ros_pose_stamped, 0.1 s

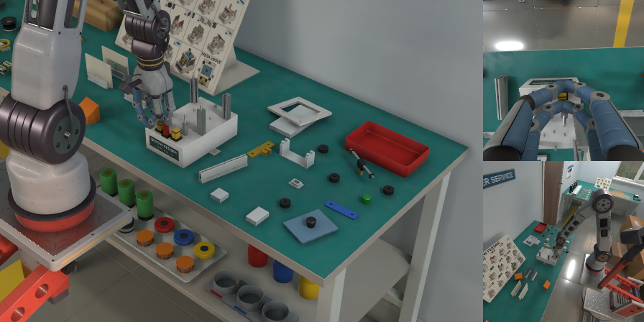R 649 61 99, 2 0 -100, 2 100 0, 0, tips 18 -3 146, 18 6 146, -18 4 145, -18 -5 145. Base. Camera -389 -1053 1100, 62 51 -59, 64 -76 2
pose: {position: {x: 0.6490, y: 0.0609, z: 0.0989}, orientation: {x: 0.010, y: 1.000, z: 0.000, w: 0.009}}
gripper: {position: 0.0000}
thumb: {thumb_x: 0.0184, thumb_y: -0.0032, thumb_z: 0.1455}
index: {index_x: 0.0184, index_y: 0.0057, index_z: 0.1463}
middle: {middle_x: -0.0184, middle_y: 0.0035, middle_z: 0.1452}
ring: {ring_x: -0.0184, ring_y: -0.0052, ring_z: 0.1452}
base: {forward: 0.0000, left: 0.0000, turn_left: 0.000}

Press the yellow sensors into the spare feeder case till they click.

pose: {position: {x: 0.6487, y: 0.0599, z: 0.0869}, orientation: {x: 0.011, y: 1.000, z: 0.000, w: 0.004}}
thumb: {thumb_x: 0.0184, thumb_y: 0.0263, thumb_z: 0.1243}
index: {index_x: 0.0184, index_y: -0.0371, index_z: 0.1117}
middle: {middle_x: -0.0184, middle_y: -0.0375, middle_z: 0.1125}
ring: {ring_x: -0.0184, ring_y: 0.0358, ring_z: 0.1126}
base: {forward: 0.0000, left: 0.0002, turn_left: 0.000}
